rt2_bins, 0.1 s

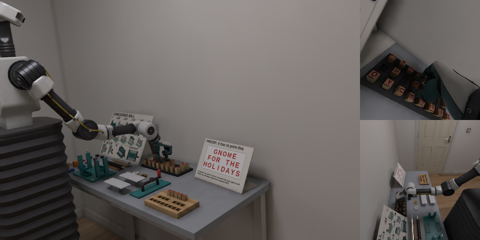R 603 -260 49, 0 1 -100, 100 4 0, 11, tips 15 29 124, 15 65 126, 6 44 74, -10 40 66, -22 39 59. Base. Camera -437 -1559 595, 66 72 -20, 72 -68 -8

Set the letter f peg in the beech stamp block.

0 129 128 126 128 128 128 226 128 128 128 128 128 128 128 128 128 128 128 128 128 128 128 128 128 128
